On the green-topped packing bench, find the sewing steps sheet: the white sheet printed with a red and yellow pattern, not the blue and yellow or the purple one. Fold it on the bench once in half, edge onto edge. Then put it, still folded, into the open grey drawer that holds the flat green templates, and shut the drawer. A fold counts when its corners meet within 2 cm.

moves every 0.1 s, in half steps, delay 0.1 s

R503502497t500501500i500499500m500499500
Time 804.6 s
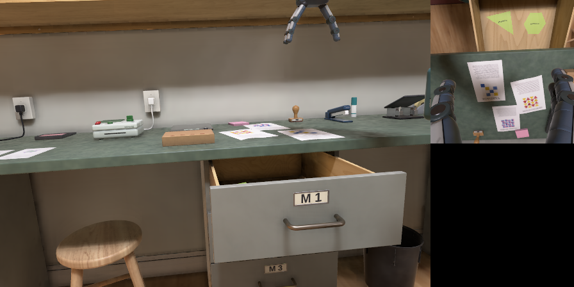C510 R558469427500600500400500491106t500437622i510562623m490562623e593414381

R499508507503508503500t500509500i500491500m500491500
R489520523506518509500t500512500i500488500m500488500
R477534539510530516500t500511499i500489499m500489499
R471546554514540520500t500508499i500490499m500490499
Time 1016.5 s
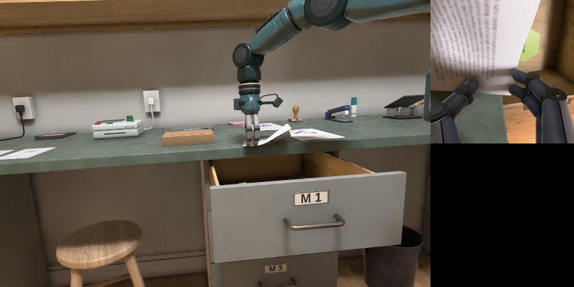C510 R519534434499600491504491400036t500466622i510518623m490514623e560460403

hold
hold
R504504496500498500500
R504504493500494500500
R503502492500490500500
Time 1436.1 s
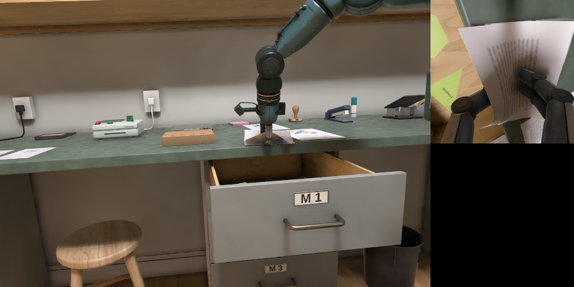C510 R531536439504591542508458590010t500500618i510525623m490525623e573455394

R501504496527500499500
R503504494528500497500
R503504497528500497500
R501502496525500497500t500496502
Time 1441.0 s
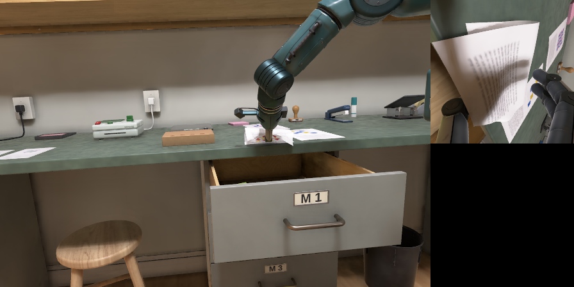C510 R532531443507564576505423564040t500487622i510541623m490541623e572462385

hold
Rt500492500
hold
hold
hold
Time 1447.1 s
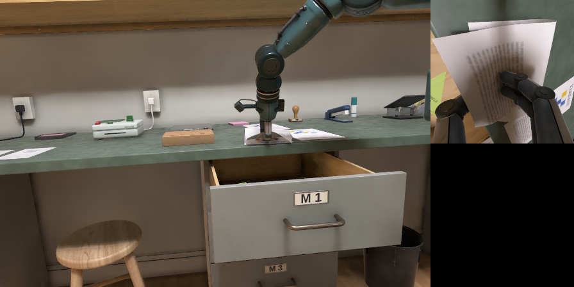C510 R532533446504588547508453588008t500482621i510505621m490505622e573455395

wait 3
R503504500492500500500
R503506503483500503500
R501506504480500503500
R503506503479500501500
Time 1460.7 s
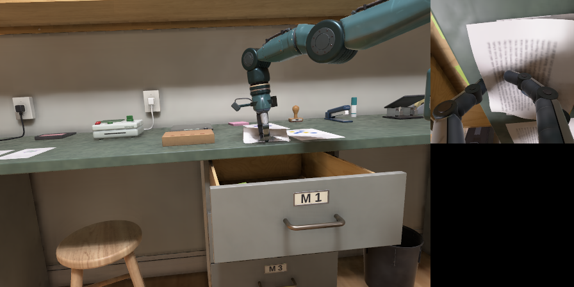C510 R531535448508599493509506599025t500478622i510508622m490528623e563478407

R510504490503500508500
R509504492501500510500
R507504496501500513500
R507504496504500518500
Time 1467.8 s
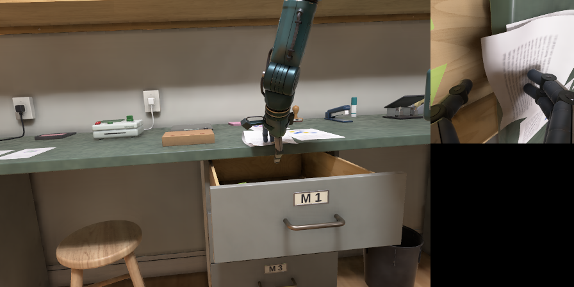C510 R534540435502580560489441580062t500458622i510535623m490531623e551444384

R507492501500490508500
R507492501499490510500
R508492500497490511500
R506494500499490510500
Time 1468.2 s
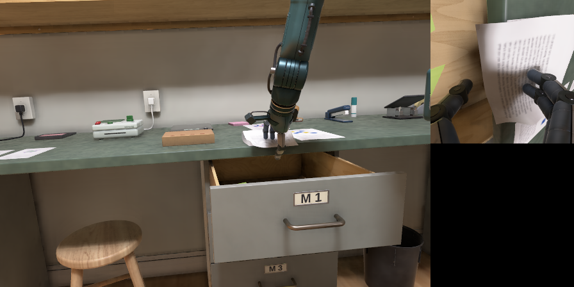C510 R535537436492581559487441579061t500457622i510535623m490531623e556440386

R506498500499494507500
hold
R503502497501498501500
R503502497
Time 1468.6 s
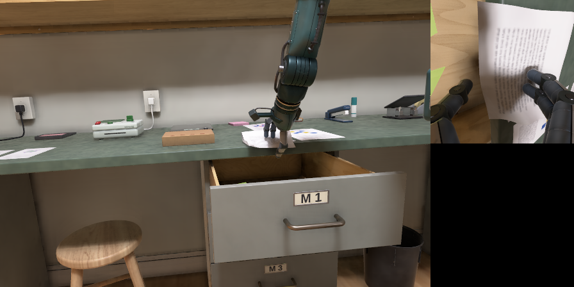C510 R535537436487581558486441579061t500457622i510535623m490531623e557439387

R501502499500500500500
R503500500
hold
Rm500504500
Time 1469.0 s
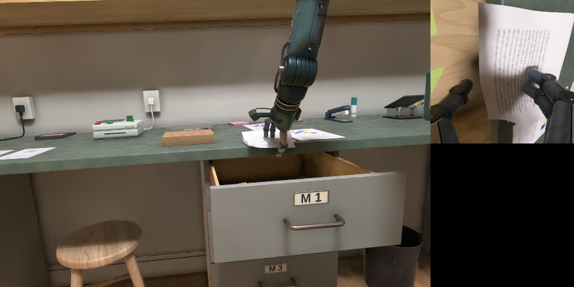C510 R535536436487580558486441579061t500457622i510535623m490531623e557439387

R503502497
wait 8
R504508499501500499500
R504516499501500496500
R501518499
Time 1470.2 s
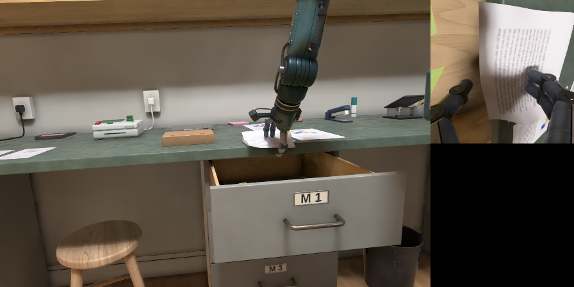C510 R535537436488580558486440579063t500457622i510535623m490534623e557439387

R501516499500500497500
R503512500
R504510499
hold
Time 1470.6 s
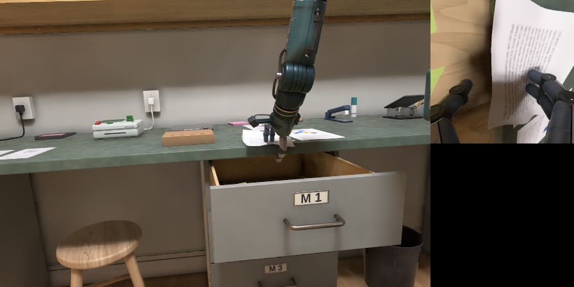C510 R535540436490581558484441579063t500457622i510535623m490534623e555442388

hold
R501504499
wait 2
R506504494
R504504490
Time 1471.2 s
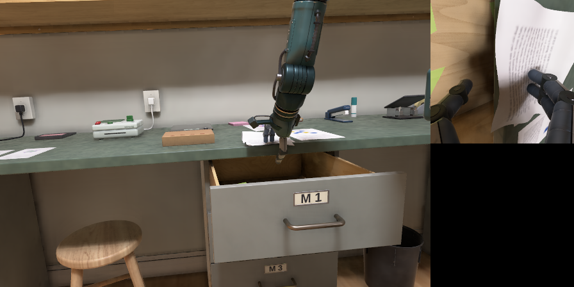C510 R535541436490580559484440579064t500458622i510536623m490536623e555442388

R504504490
R506504492
hold
hold
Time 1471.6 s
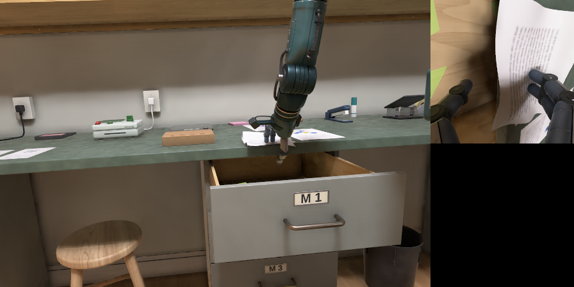C510 R535541434489580559484440579065t500458622i510537623m490537623e555442387

R503502497
hold
hold
Rt500507500
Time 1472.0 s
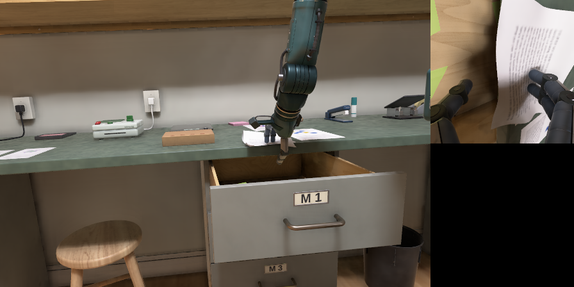C510 R535541434490580559484441579065t500458622i510537623m490537623e555442387

Rt500524500
Rt500522501
Rt500521500
Rt500514499
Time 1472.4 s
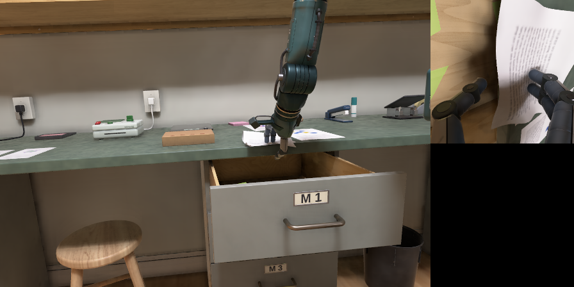C510 R535541434490580558484441579045t500477623i510537623m490537623e555442387

hold
Rt500504499
hold
hold
R503504494
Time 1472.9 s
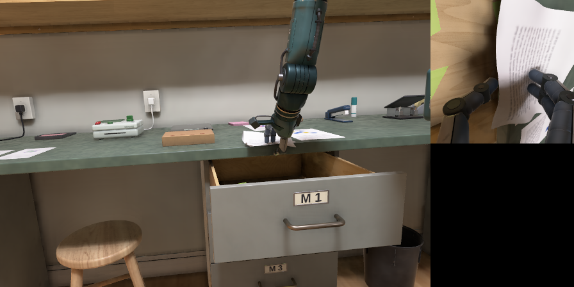C510 R535541434490580558484441579034t500488622i510537623m490537623e555442387

R503504492
R504504493
hold
hold
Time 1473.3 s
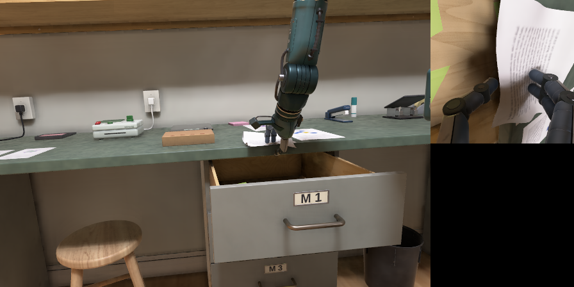C510 R535541433490580559484441579035t500488622i510537623m490537623e554442387

Rt500507499
hold
Rt500506499
hold
hold
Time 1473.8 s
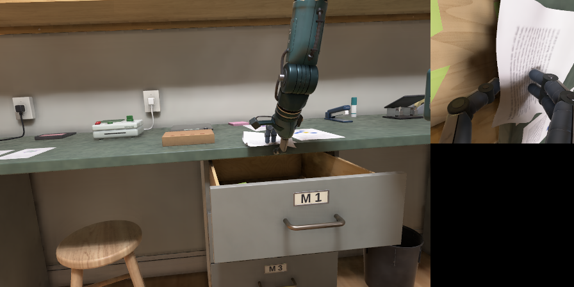C510 R535541433490580559484440579028t500495621i510537623m490537623e554442387

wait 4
R503502500494500500500
R503500500487500499500
R504498499482500499500
R504496499476500498500
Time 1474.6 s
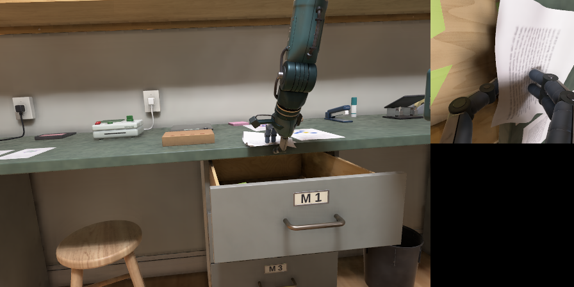C510 R535540433490584554484445582028t500495621i510537623m490537623e556440387

R504496499476500498500
R503498500480500500500
R503498500482500499500
R504498499483498497500
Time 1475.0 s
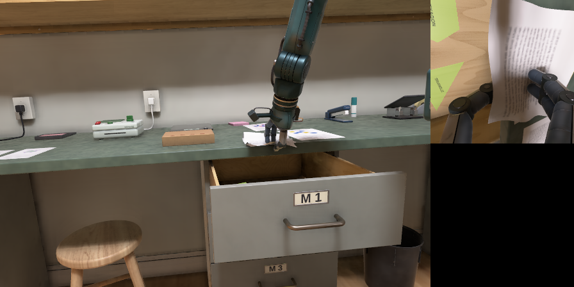C510 R535539433491591541484458589027t500495621i510536623m490536623e559438389

R504500499484498499500
R504500499483500497500
R504498496479500496500
R504498496475500497500
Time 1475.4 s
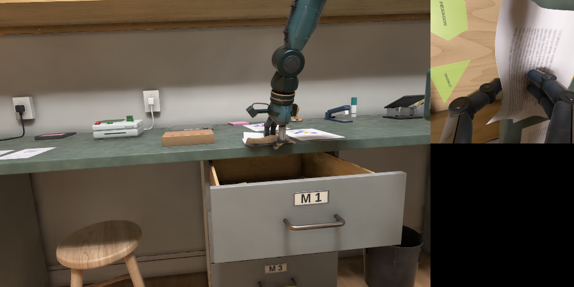C510 R535538434493595530483469594026t500495621i510535623m490536623e563437394

R503498497473500496500
R501498499473498496500
R501498499473498496500
R501498499473500496500
